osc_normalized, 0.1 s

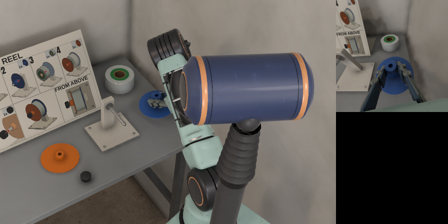R 529 -369 845, 77 -12 -62, -6 -99 11, 35. Base. Camera -378 739 2218, 43 -56 -71, -75 -66 7

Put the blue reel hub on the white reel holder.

[-0.009, 0.016, 0.010, -0.040, -0.008, 0.039, 0.62, 0.000, 0.000, 0.000]
